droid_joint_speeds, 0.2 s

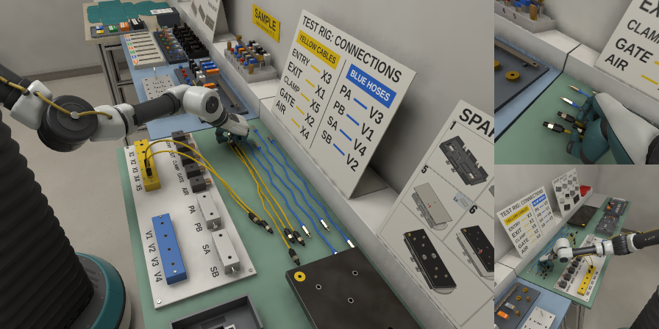R joints 12 42 65 34 -47 36, 466 -587 857, 13 21 -97, 72 -69 -5, 9, tips 17 30 106, 18 64 108, 6 44 74, -10 40 66, -21 39 60. Torso joints 446. Base. Camera -312 -964 1480, 71 29 -64, 38 -92 0

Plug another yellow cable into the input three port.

[-0.01, 0.01, -0.09, 0.05, 0.06, -0.08, 0.91, 0.000, 0.000, 0.000, 0.000, 0.000, 0.000, 0.000, 0.000, 0.000, 0.000, 0.000, 0.000, 0.000, 0.000, 0.000, 0.000, 0.000, 0.000, 0.00]
